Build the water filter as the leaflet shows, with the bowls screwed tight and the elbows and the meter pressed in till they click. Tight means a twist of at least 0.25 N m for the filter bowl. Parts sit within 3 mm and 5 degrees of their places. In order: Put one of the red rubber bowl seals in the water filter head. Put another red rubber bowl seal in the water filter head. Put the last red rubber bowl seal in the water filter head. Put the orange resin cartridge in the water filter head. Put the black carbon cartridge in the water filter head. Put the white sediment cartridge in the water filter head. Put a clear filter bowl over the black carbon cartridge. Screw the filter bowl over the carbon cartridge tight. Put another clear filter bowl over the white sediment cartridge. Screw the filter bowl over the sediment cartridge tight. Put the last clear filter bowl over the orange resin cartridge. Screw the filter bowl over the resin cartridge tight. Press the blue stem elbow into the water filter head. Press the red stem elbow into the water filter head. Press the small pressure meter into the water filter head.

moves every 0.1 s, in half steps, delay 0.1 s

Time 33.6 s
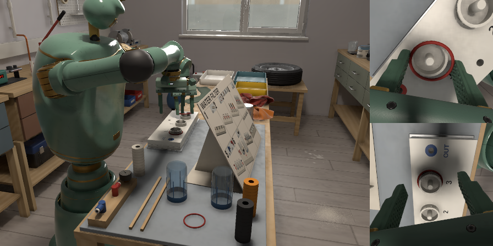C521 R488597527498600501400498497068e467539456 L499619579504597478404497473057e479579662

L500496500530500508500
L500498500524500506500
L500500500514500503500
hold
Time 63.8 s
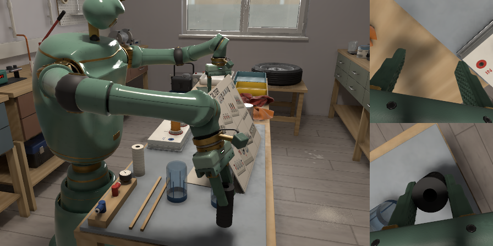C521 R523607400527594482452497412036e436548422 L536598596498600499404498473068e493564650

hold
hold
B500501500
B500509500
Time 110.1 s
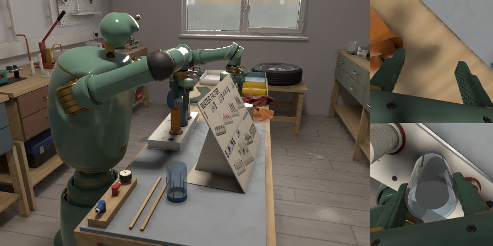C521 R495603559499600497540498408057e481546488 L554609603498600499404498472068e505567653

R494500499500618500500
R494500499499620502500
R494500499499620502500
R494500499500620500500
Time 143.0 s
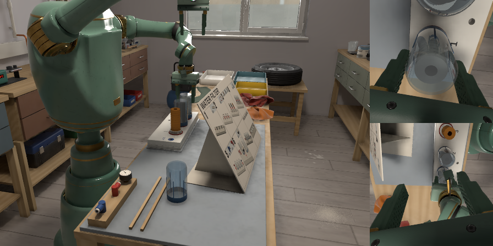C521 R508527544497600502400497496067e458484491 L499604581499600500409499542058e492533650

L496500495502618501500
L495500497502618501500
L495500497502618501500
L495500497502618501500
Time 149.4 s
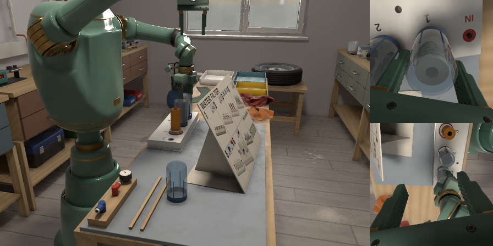C521 R508527544497600502400497496067e458484491 L502604582501600502574498567057e490541651

L498500499500564500500
L498500499500548500500
L498500499500536500500
L496498498500520500500
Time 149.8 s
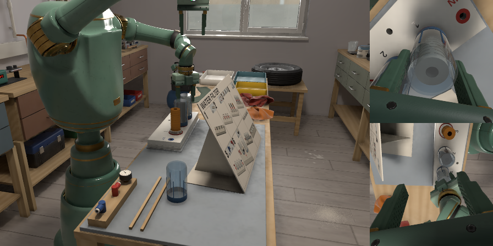C521 R508527544497600502400497496067e458484491 L503604581501600501593498536057e490543651

hold
hold
L498498499500502500500
L498498499500518500500
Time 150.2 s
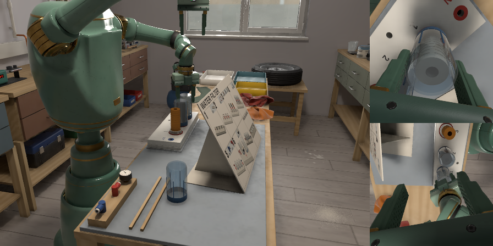C521 R508527544497600502400497496067e458484491 L503604581501600501595498530057e490543651

L496498498500532500500
L496498498500524500500
L496498498500510500500
hold
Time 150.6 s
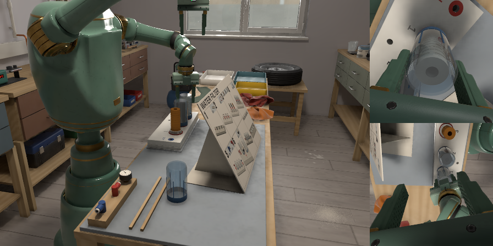C521 R508527544497600502400497496067e458484491 L503604581502600501599498514057e490544651

hold
L496498498500516500500
L496500498500530500500
L496500498500522500500
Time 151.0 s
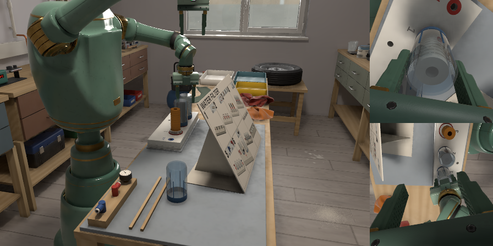C521 R508527544497600502400497496067e458484491 L503604581502600501600498503056e489544651

hold
L498498499500504500500
hold
hold
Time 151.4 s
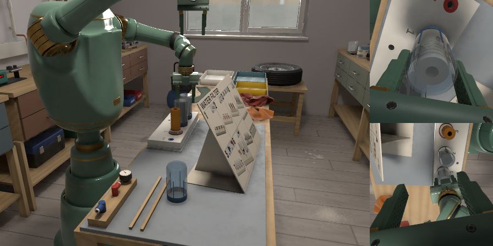C521 R508527544497600502400497496067e458484491 L503604580502600501600498500056e489545651

L496498498500502500514
L496498498500502500511
hold
L500500500
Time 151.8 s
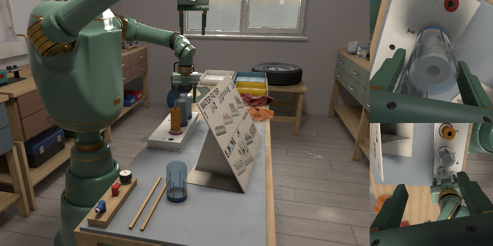C521 R508527544497600502400497496067e458484491 L502604580502600501600498499067e489545651

hold
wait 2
R495512481500498500513 L500482500
R490528460500494500500 L500464500
R481542435500490500500 L501450503
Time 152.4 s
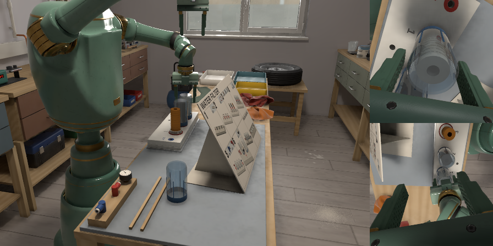C521 R507529541497600502400498495080e458485486 L503602580502600501600498499067e490542651

R475552417500486500500 L500446512
R470558410500484500500 L507450533
R468558409500480500500 L512460552
R470562410499478502500 L511474554
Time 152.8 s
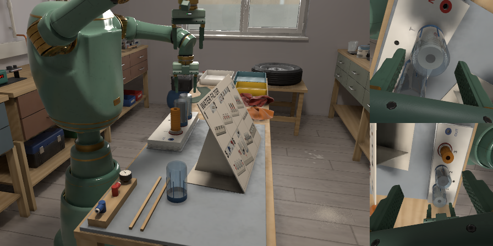C521 R503539526498600502401498485080e454489470 L503592583502600501600498499067e489537655

R471560411499476502500 L507490541
R473560408499474502500 L504498523
R476558407500474500500
R474560403500472500500
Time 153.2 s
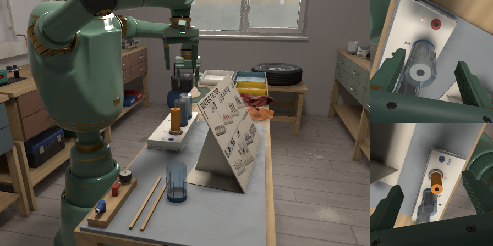C521 R496555503497600501406498465080e443499449 L505589593502600500600498499067e485535662

R471558404500472500500 L500500500
R468558405499472502500
R468558405497472501500
R472560409498472499500
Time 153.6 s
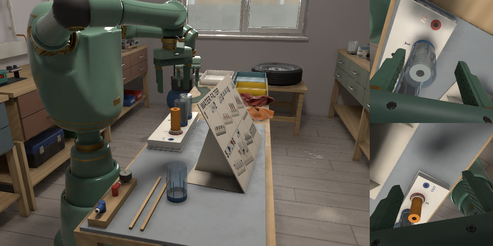C521 R489568483497600501416498446080e430506436 L505589593502600501600498499067e485535662

R473562412500472500500
R472564409500472500500
R472562407498474499500
R481562407498474499500
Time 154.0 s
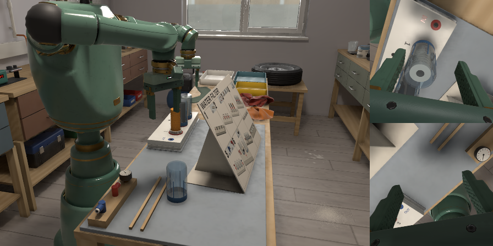C521 R483582463497600501429498429080e418514429 L505589593502600501600498499067e485535662

R495562406500476500500e476520489
R525560413500478500500
R555556425498480499500
R576546449498482499500
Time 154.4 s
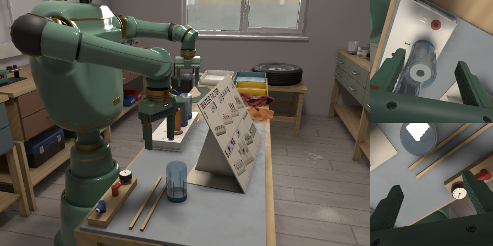C521 R483594445497600500442499419080e417517428 L505589592502600501600498499067e485535662

R588534469498484499500
R576520483498488499500
R556510490
R530504496499498497500
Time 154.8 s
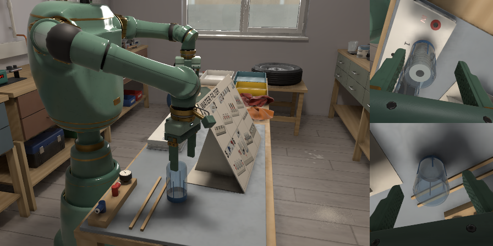C521 R501602436496600499452498412080e435523436 L506589593502600501600498499067e485535662

R511500501
hold
hold
hold
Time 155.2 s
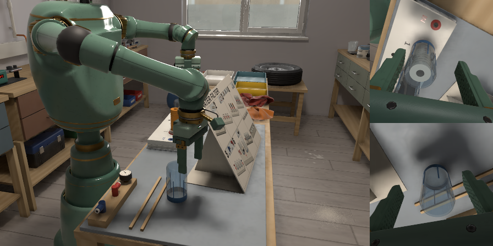C521 R503603435497600499453498412080e436524437 L505589592502600501600498499067e485535662

hold
R486514508
R473532515
R467542518
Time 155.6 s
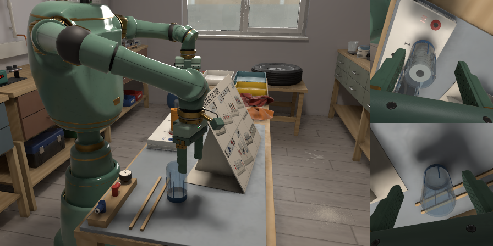C521 R502605436497600499453498412080e434525436 L505589593502600501600498499067e485535662

R466544520
R472536517
R480524512
R489512508
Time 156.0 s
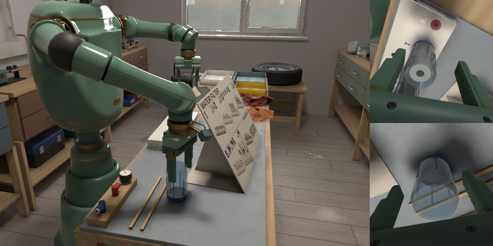C521 R496613440497600499453498412080e431527434 L505589592502600501600498499067e485535662

hold
R500498500
R500498500498500499471
hold
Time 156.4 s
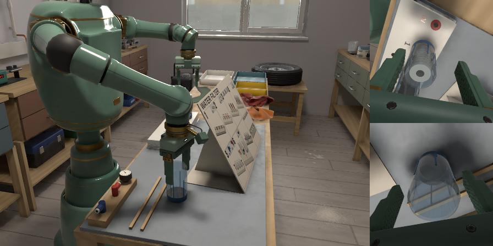C521 R495615441497600499453498412075e430528434 L505589593502600501600498499067e485535662

hold
hold
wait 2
R494478503500494500500
R487454511500484500500
